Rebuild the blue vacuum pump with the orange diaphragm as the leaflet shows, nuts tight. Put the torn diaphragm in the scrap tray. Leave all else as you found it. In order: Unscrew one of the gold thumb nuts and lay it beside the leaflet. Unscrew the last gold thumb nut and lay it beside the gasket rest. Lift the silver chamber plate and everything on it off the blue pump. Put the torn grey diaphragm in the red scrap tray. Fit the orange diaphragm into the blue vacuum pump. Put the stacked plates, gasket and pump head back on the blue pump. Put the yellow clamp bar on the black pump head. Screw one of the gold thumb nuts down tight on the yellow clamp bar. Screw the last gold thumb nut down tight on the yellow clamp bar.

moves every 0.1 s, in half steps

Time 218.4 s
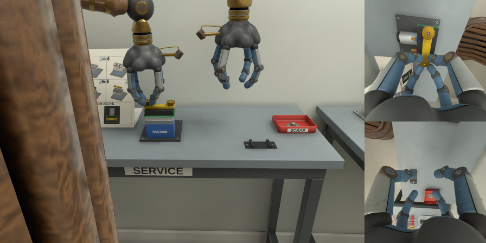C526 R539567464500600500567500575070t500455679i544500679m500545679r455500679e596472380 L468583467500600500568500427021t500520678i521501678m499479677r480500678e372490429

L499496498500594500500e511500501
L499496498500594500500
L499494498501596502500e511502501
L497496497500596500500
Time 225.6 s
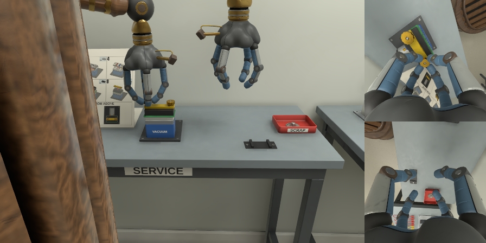C526 R539567465500600500567500575070t500455679i544500679m500545679r455500679e596473380 L468583468500600500512500401021t500520678i521500678m500479677r480500678e373490429

L499496498500596500500e511500501
L497496497500596500500
L497496497500594500500e508502501
L499496496500594500500
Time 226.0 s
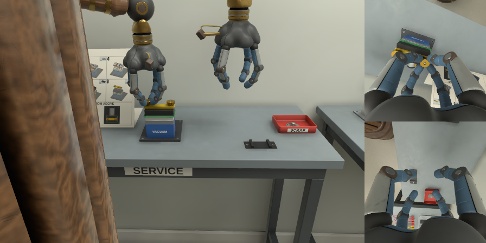C526 R539567464500600500567500575070t500455679i544500679m500545679r455500679e596473380 L468583468500600500450500413021t500520678i521500678m500479677r480500678e373490429

L499496496502594499500e506500500
L499496496502594499500
L499496496500596500500e511502501
L499496496500596500500
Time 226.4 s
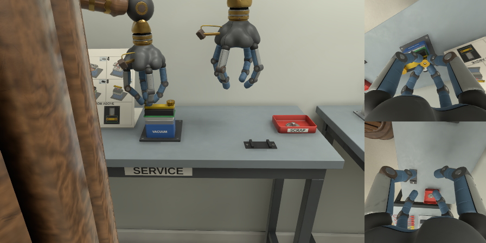C526 R539567465500600500567500575070t500455679i544500679m500545679r455500679e596473380 L468583468500600500403500477021t500520678i521499677m499479677r480500678e373490429

L499496496500596500500e504502499
L499496496500594500500
L499496496500594500500e511502501
L498496494500594500500
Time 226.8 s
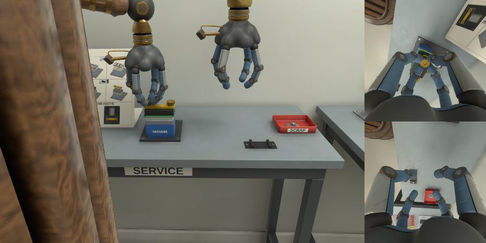C526 R539567464500600500567500575070t500455679i544500679m500545679r455500679e596473380 L468583468500600500412500547021t500520678i521499677m499479677r480500678e373490429

L498496494500596500500e508502501
L496496495500596500500
L496496495500594500500e508502501
L496496495500594500500
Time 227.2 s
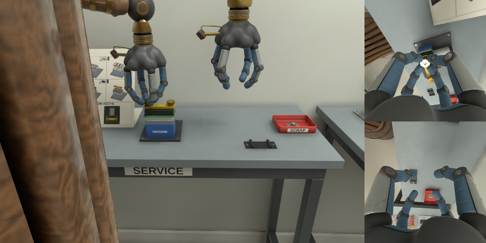C526 R539567464500600500567500575070t500455679i544500679m500545679r455500679e596473380 L468583468500600500466500594021t500520678i521499677m499479677r480500678e373490429

L496496495500594500500i475502484m502525485r526502484e508502501
L496496495500594500500
L496496495500596500500e508502501
L496496495500596500500t500483491i478501487m501521488r522501487
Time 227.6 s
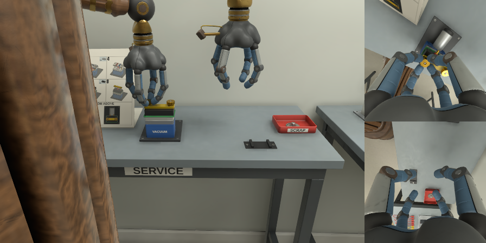C526 R539567464500600500567500575070t500455679i544500679m500545679r455500679e596473380 L468583468500600500528500596021t500520678i521500677m500479677r480500678e373490429

L496496495500594500500t500493496i490500495m501509495r510500495e508502501
L495496497500594500500t500501500i500499500m500499500r499500500
L496496498500570500500i501500500
L496496498500530500500t500501500i501500500m500498500r499500500
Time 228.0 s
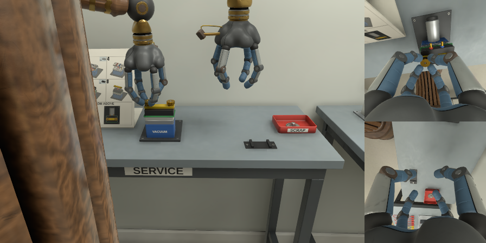C526 R539567464500600500567500575070t500455679i544500679m500545679r455500679e596472380 L468583467500600500584500555025t500522679i523500678m499478678r478501679e373490429

L497496497500482500500t500501499i502500499m500498499r499499499e508498501
L497496497500436500500t500504499i504500499m500496500r496499499
L497496497500410500500t500506499i506500500m500495500r493499499e508500501
L497498497500404500500t500505500i504500501m500496501r494500500
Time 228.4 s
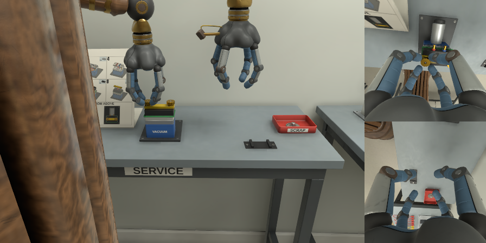C526 R539567464500600500567500575070t500455679i544500679m500545679r455500679e596473380 L468583467500600500560500580033t500527678i527500677m499474677r474500678e373490429

L499496498500406500500r497500501e511502501
L499496498500406500500i501500501m501498501r499500501
L499496496502406499500e506502500
L499498496500406500500
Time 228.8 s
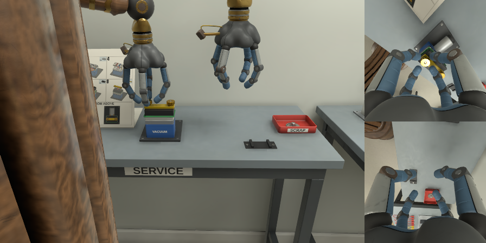C526 R539567464500600500567500575070t500455679i544500679m500545679r455500679e596473380 L468582467500600500492500600038t500529678i529500679m500471678r471500679e373490429

L499496498500406500500e511502501
L497498497500406500500
L497498497500406500500e508502501
L497498497500406500500
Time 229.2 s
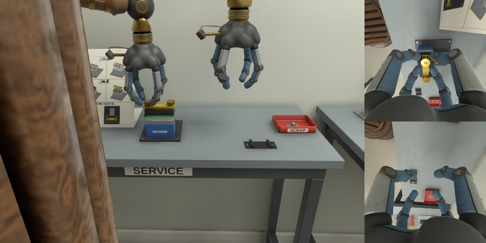C526 R539567464500600500567500575070t500455679i544500679m500545679r455500679e596473380 L468582467500600500428500570039t500529678i529500679m500471678r471500679e373489429

L499498498500406500500e507502499
L497498497500404500500
L497498497500404500500e508502501
L497500497500406500500
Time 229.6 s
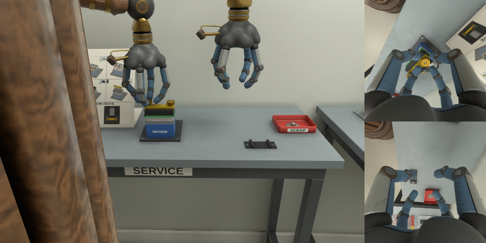C526 R539567464500600500567500575070t500455679i544500679m500545679r455500679e596473380 L468582467500600500400500504039t500529678i529500679m500471678r471500679e373489429

L499496498502406499500e506502500
L499496498502406499500
L497498497500406500500e504504499
L497500497499406498500
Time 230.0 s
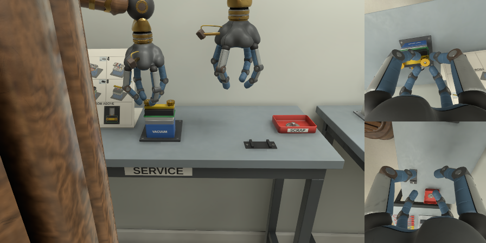C526 R539567464500600500567500575070t500455679i544500679m500545679r455500679e596473380 L468582467500600500423500437039t500529678i529500679m500471678r471500679e373489429

L499498498500406500500e507502499
L497498497500406500500
L499498496500406500500e504502499
L497500497500406500500
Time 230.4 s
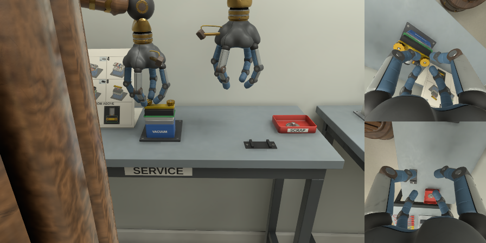C526 R539567464500600500567500575070t500455679i544500679m500545679r455500679e596473380 L468582467500600500484500401039t500529678i529500679m500471678r471500679e373490429

L499498498502406499500e506502500
L497500497502406499500
L497498497500406500500t500497500i496500500m500503500r503500500e504502499
L499498498500406500500t500491500i495500500m500504500r509500500
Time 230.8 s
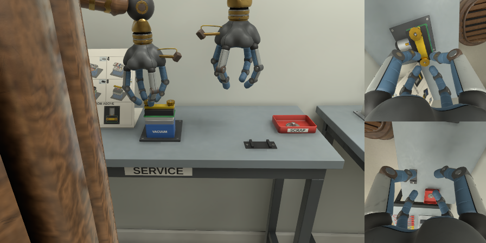C526 R539567464500600500567500575070t500455679i544500679m500545679r455500679e596472380 L468582467500600500546500411039t500529678i529500679m500471678r471500679e373490429

L499500498502406499500t500496500i495500500m500504500r505500500e508504501
L497502497502406499500t500496500i495500500m500504500r505500500
L497498497500408500500t500497500i495500500m500504500r504500500e508502501
L497500497500438500500m500505500
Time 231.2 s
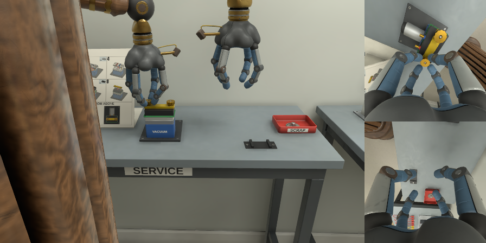C526 R539567464500600500567500575070t500455679i544500679m500545679r455500679e596473380 L468583467500600500596500472027t500523679i523500679m500476679r478500679e373490429

L499498498500476500500t500495497i491500495m500507496r508500496
Lt500488493i481499489m500517490r518501489
Lt500486492i478499487m500519488r521501487
L497498497502504499500t500488493i480499489m500517491r519501489
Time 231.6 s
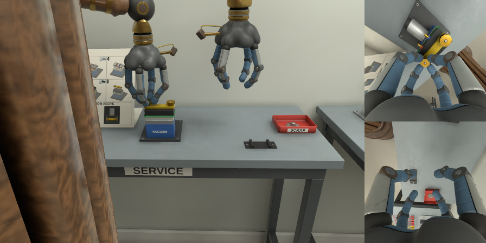C526 R539567464500600500567500575070t500455679i544500679m500545679r455500679e596473380 L468583468500600500598500482022t500521678i521500678m500479678r480500678e373490429

L497496497502534499500m500516491
L497496497500572500500e504502499
L497496497500590500500t500487493i479500488m501518490r520500488
L497496497500594500500t500485491i476500485m501520488r522500486e508500501
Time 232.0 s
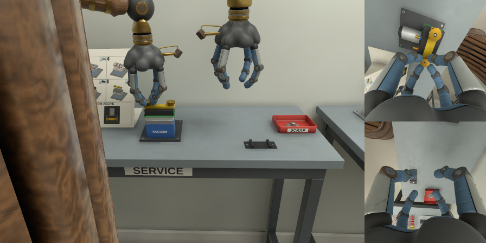C526 R539567465500600500567500575070t500455679i544500679m500545679r455500679e596472380 L468583468500600500581500441022t500521678i521500678m500479677r480500678e373490429

L497496497500594500500t500482489i472500482m501524485r526500483
L497496497500594500500e508502501
L497496497500594500500t500483490
L497496497500596500500e511502501
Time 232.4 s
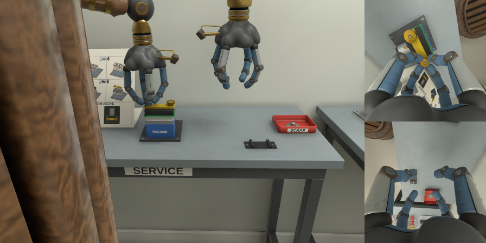C526 R539567464500600500567500575070t500455679i544500679m500545679r455500679e596473380 L468583468500600500522500402022t500520677i521500678m500479677r480500678e373490429

L497496497500596500500
L497496497500594500500e511502501
L497496497500594500500
L497496497501594502500e511502501
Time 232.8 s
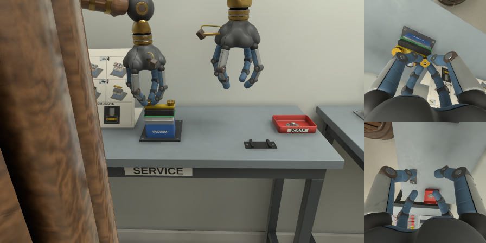C526 R539567464500600500567500575070t500455679i544500679m500545679r455500679e596472380 L468583468500600500451500413022t500520677i521499678m499479677r480500678e373490429

L497496497501594502500
L497496497500594500500m503524485e508500501
L497496497500594500500
L497496497500596500500e508500501
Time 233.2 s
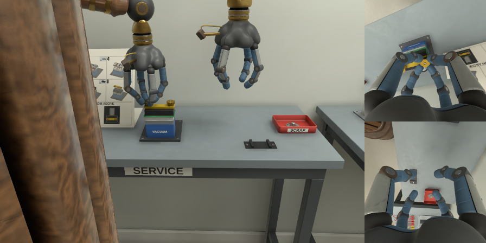C526 R539567464500600500567500575070t500455679i544500679m500545679r455500679e596473380 L468583468500600500406500467022t500520677i521499678m500479677r480500678e373490429

L497496497500596500500
L499496496500594500500e511502501
L497496497500594500500
L496496495500594500500e508502501
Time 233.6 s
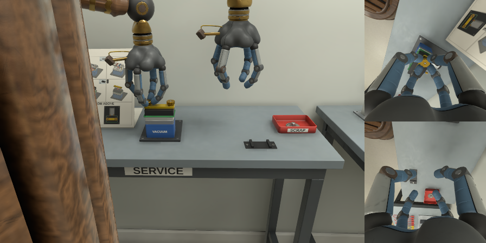C526 R539567464500600500567500575070t500455679i544500679m500545679r455500679e596473380 L468583468500600500408500538022t500520677i521499678m500479677r480500678e373490429

L496496495501594502500
L497496497501594502500i473502483r526499483e507502499
L496496495500594500500
L496496495500596500500e508500501
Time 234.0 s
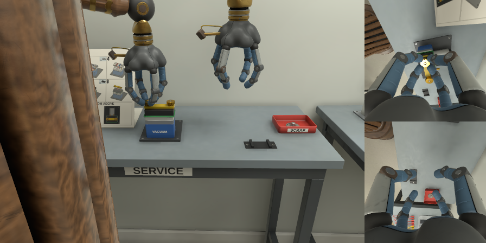C526 R539567464500600500567500575070t500455679i544500679m500545679r455500679e596472380 L468583468500600500456500590022t500520678i521500678m500479677r480500678e373490429

L496496495500596500500
L497496497500594500500e504500499
L497496497500594500500
L497496497500594500500e504502499
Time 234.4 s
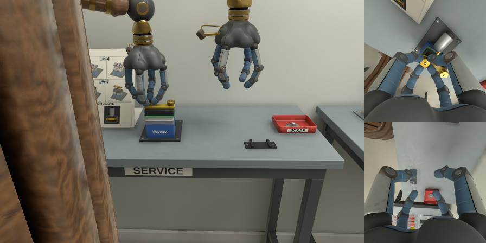C526 R539567464500600500567500575070t500455679i544500679m500545679r455500679e596472380 L468583468500600500527500596022t500521678i521500678m500479677r480500678e373490429

L497496497500594500500t500489494i481500490m502516492r518500490
L497496497502594499500t500497499i495500498m500504498r504500498e506500500
L496496498502588499500t500501500i501500500m500499500r499500500
L496496498500554500500t500501500m500499500r499500500
